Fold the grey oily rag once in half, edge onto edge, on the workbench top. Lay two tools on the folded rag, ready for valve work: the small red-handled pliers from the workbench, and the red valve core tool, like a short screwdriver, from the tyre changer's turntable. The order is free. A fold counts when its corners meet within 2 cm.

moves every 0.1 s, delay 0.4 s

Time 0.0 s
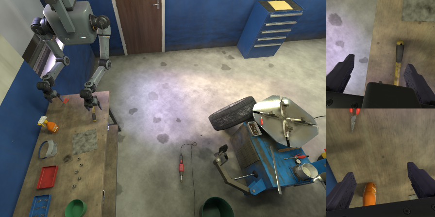C556 R249805475500600500599500513094e254759565 L347799448500600500401500487094e367747537

hold
B505500499
B517501498
B533502497
B545503495
B551503494
B550503494
B542503496
B529502497
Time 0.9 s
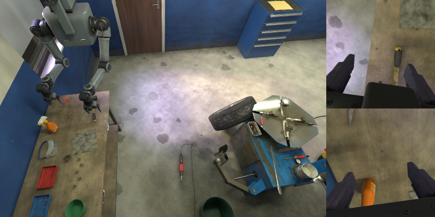C556 R250805463500600500599500512094e256759553 L348799436500600500401500488094e369747524

B513501499
hold
hold
hold
hold
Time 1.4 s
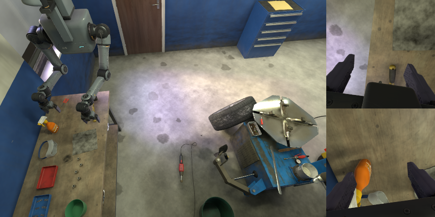C556 R252805444500600500599500510094e259759535 L350799415500600500401500490094e371746505

hold
hold
Re505500499
Re510500498
Re512500497
Re512499496
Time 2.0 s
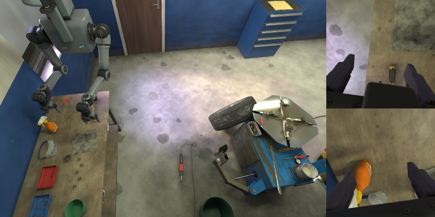C556 R252805445500600500599500510094e259759535 L350799416500600500401500490094e371747504

Re512499495
Re512499493
Re512499492
Re511499492
R502498498500502500500e509499491 L499499500498502500500
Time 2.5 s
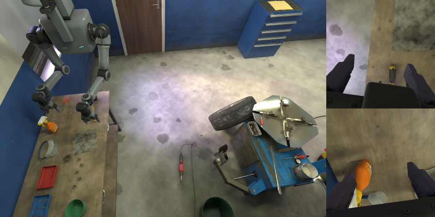C556 R252805445500600500599500510094e264759534 L350799416500600500401500490094e371747504

R505495495500506500500e504499493 L498497500495505501500
R510492492500510500500e500499494 L498495500491508501500
R514488488500513500500e499499493 L498494500488510501500
R517487487500515500500 L497493500487512501500
R517486486500516500500 L496492499487512501500
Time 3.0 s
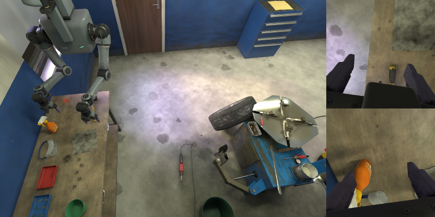C556 R252805445500600500600500509094e270758530 L350799416500600499400500491094e371747505

R516486486500516500500 L496492500486512501500
R517487485500516500500 L496491500486513502500
R517487486500515500500 L496491501488513501500
R517486486500515500500 L496490500489514500500
R517486485500516500500 L495490501489515500500
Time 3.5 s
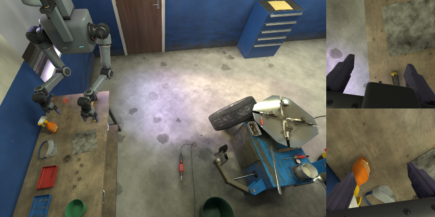C556 R260799438500600500599500484094e270758525 L348795416496597478401498511094e375752515

R516487486500516500500 L495490502490516500500
R516487486500515499481 L495489503491516500492
R515488487500513499500 L495489503491515500500
R513489489500512500463 L495491503493514500472
R512490490500512500500 L495491503496514499500
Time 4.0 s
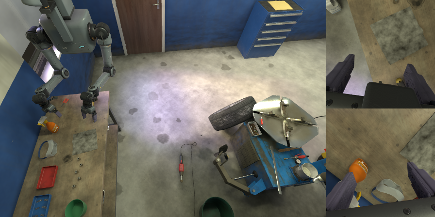C556 R269791430499600500589501455094e269757517 L346790416486590458407503536094e376756525

R510492491500509500500 L496493502498511499500
R505496495500504500500 L498497501499506500500e500499495
Le515501492
L501500500e520501491
Le520500490
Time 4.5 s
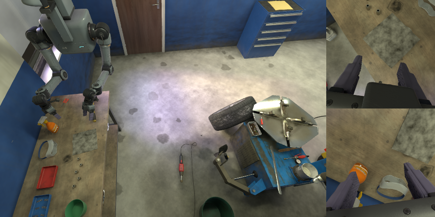C556 R277785424500600500575500434076e269755510 L343785418474584452421510561066e370757531

R501499499499501500483 L500499500500501500480e517499491
R506495495500506500500 L498497502499506500500e503498493
R509493493500509500500 L496494503498510500500
R506494494 L497495501499507500500e504497491
R502499499500502500500 L499499501500503500500e524497487
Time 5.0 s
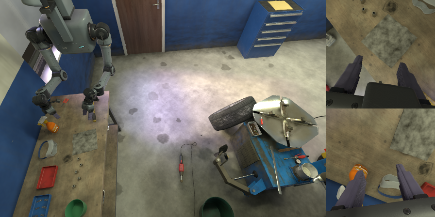C556 R278784423500600500572500431057e269754508 L342784418471583452425511565066e378756526

Le533496486
R500500500 L500500500e534494486
Le535491485
Le535489485
Le534487485
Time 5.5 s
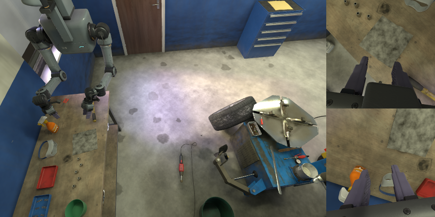C556 R281781420500600500566500425040e269753506 L341782419467582454432513572046e382755522

Le533485484
Le532482483
Le530480483
Le528479483
Le526477483
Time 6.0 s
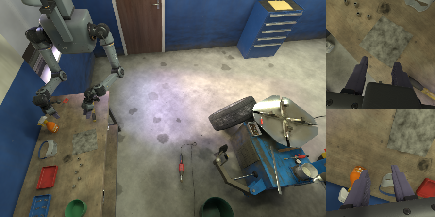C556 R281781420500600500565500424040e269753506 L341782419467582454432513572046e404748513

Le524475483
Le521474482
Le519474482
R501499499500501500488 L500499501500501500482e516475484
R507494494500506500500 L498496503500507500500e511482490
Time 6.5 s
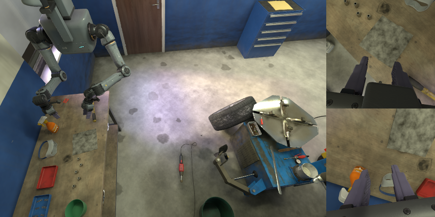C556 R281781420500600500565500424040e269753506 L341782419467582454432513572046e419736503

R513490489500511500500 L496493504500513500500e506489494
R515487487500514500500 L495491505503516501500
R516486486500516500500 L495490507506517501500
R517487485500516500500 L494490507507517501500
R515488487500514500500 L495491507507516501500e495484483
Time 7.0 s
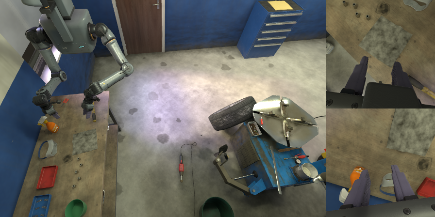C556 R282780419500600500562500422040e270753504 L341781420465582455435513575046e426726497

R512490490500511500500 L496492506506513501500e496484485
R509493493500508500500 L498494504504509500500
R504497497 L499498503502505500500
L499500501
hold
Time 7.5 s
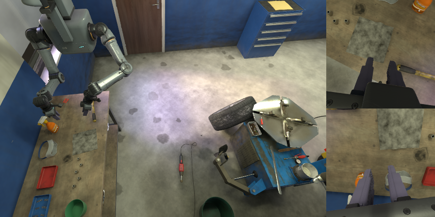C556 R292773411500600500536501407028e271747494 L338776424452585478463503593028e425718489

hold
hold
R500503500e502504501 L500503500e500503500
R500507500e502509501 L500507500e500508500
R500512501e500513501 L501512501e500512500
